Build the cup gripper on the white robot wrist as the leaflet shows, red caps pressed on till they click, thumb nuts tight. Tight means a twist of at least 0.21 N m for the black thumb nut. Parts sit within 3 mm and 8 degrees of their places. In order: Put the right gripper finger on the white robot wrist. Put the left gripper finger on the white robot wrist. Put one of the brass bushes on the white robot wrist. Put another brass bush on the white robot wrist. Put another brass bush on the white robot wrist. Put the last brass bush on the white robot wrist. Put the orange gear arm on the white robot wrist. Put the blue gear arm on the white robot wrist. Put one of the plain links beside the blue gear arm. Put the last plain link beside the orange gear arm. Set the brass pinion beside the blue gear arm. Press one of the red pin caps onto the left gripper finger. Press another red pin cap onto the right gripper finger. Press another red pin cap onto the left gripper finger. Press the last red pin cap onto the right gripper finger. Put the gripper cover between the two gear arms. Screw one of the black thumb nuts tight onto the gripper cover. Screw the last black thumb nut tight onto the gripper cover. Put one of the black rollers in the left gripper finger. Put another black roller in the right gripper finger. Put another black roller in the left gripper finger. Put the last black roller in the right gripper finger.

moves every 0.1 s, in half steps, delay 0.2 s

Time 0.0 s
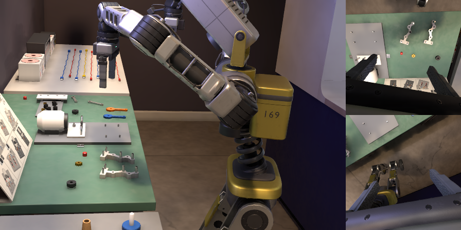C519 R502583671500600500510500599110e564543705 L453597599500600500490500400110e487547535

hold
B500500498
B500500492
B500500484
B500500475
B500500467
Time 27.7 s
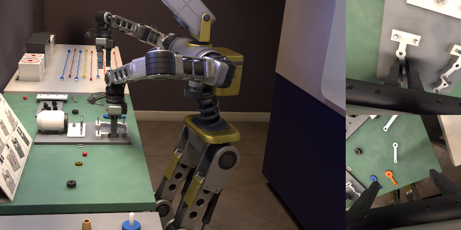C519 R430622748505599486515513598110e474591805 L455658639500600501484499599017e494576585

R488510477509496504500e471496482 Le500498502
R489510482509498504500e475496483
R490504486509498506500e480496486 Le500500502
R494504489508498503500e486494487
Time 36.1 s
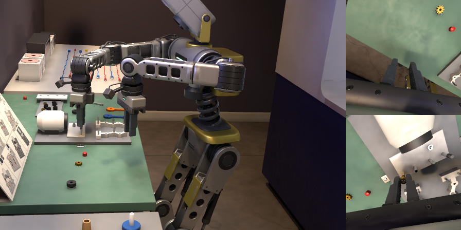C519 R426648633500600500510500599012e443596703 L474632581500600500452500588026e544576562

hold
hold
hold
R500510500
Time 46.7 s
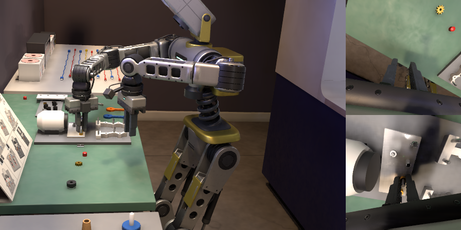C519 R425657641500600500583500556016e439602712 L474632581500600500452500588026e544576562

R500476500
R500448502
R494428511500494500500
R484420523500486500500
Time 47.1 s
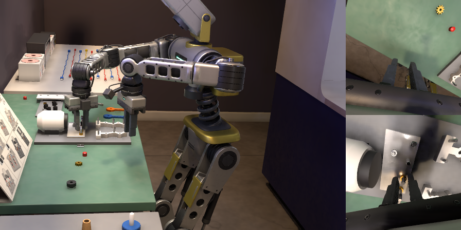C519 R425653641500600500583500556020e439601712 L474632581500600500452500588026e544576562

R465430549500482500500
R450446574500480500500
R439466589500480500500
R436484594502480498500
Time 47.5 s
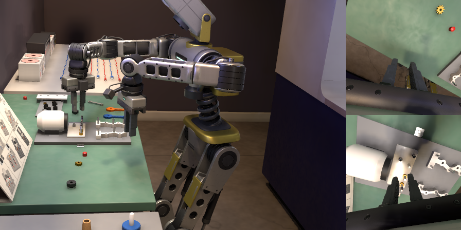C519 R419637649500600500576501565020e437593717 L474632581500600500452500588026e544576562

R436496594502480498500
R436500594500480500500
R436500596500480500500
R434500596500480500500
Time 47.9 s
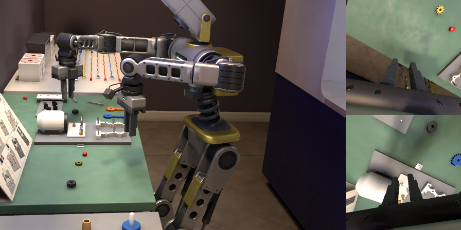C519 R405634670500600500565500576020e434591733 L474632581500600500452500588026e544576562

R434500594500480500500
R436500594500480500500
R436500596502480502500
R434502596502480502500
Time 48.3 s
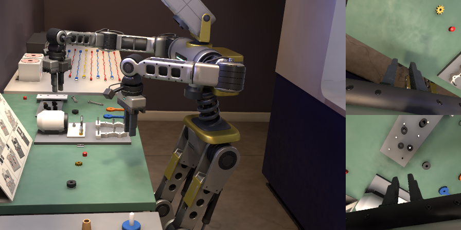C519 R390634691501600499552500585020e434591746 L474632581500600500452500588026e544576562

R437516590500480500500
R444536583500480500500
R458562566502482500500
R472578542502482500500
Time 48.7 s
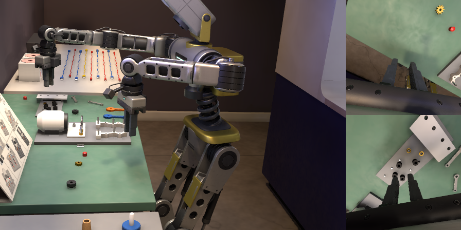C519 R376637712500600499539500592020e435590753 L474632581500600500452500588026e544576562

R485574518500486500500
R495556505500492502500
R500530502
hold
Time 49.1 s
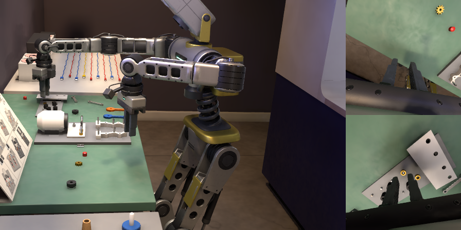C519 R371652720501600500528500596020e435596752 L474632581500600500452500588026e544576562

hold
hold
R500512500
R498524500
R498526498
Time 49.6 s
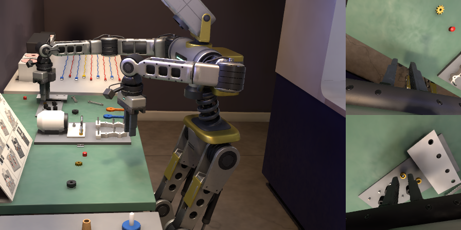C519 R371654720500600500527500596020e435598753 L474632581500600500452500588026e544576562

R500520498
R500512500
hold
hold
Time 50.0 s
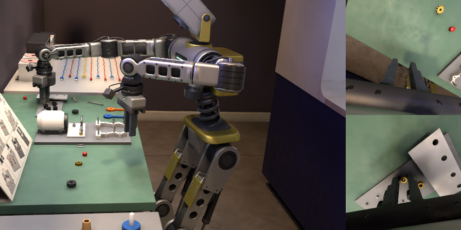C519 R371659720500600500527500596020e435600752 L474632581500600500452500588026e544576562

hold
R500500500500500500480
hold
hold
hold
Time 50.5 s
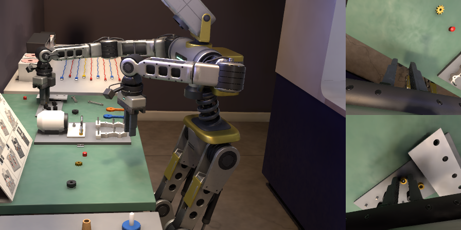C519 R370660720500600500527500596012e435600752 L474632581500600500452500588026e544576562

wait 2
R500494500
R500482500
R502468500
R502454498
R508440487
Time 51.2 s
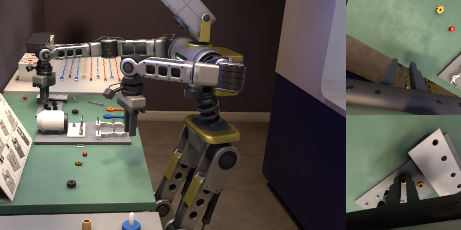C519 R370658720500600500527500596012e435600752 L474632581500600500452500588026e544576562

R524426468
R543430445
R559448423
R569470409
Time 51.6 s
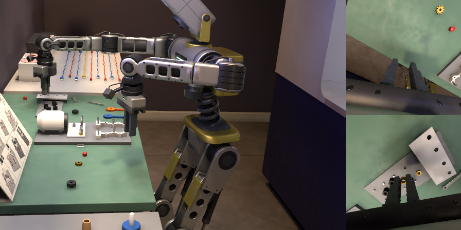C519 R373645716499600500527500596012e435594754 L474632581500600500452500588026e544576562

R572486403
R573496401
R574502404
R574502404
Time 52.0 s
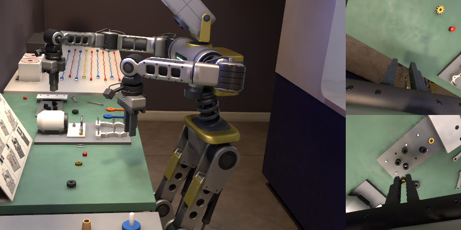C519 R388637697499600500527500596012e434592752 L474632581500600500452500588026e544576562

R575500402
R573500401
R572502403
R569514409
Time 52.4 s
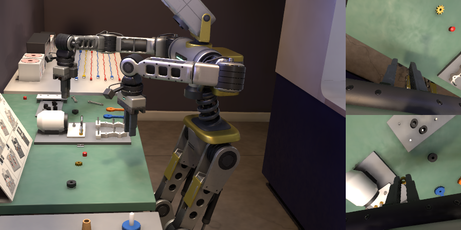C519 R404637676500600500527500596012e433593741 L474632581500600500452500588026e544576562

R562532418
R546546439
R524552468
R508542487
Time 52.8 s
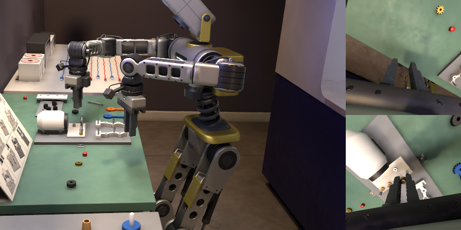C519 R420641655500600500527500596012e435594725 L474632581500600500452500588026e544576562

R503520496
hold
hold
hold
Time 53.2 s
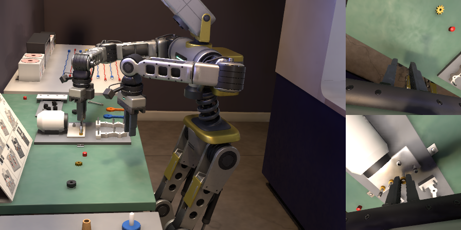C519 R423649651500600500527500596012e436599722 L474632581500600500452500588026e544576562

R498504500
R498508500
R500510500
R500514502
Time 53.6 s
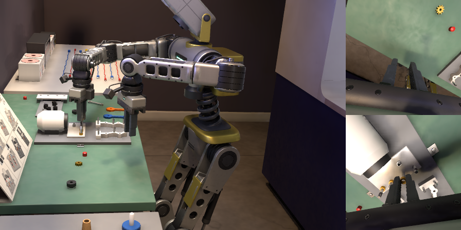C519 R423650651500600500527500596012e436599722 L474632581500600500452500588026e544576562

R500520502
R500526500
R500524500
R500520500
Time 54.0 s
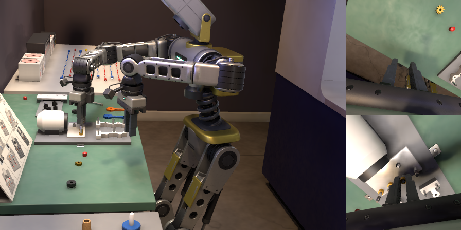C519 R423653651500600500527500596012e436600722 L474632581500600500452500588026e544576562

hold
R500504500
hold
R500500500
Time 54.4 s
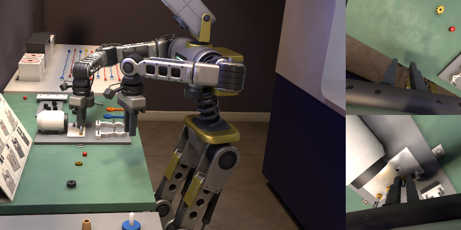C519 R423657651500600500527500596012e436602722 L474632581500600500452500588026e544576562

R500500500500500500514
R500500500500500500507
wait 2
R500498500
R500484500
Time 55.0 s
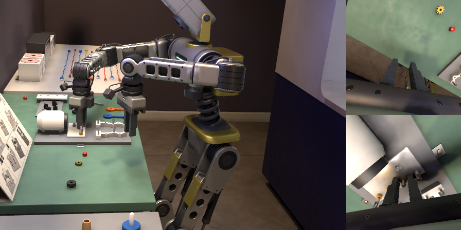C519 R423657651500600500527500596019e436602722 L474632581500600500452500588026e544576562

R500468500
R500458500
R497454504500502500500
R486460524500510500500
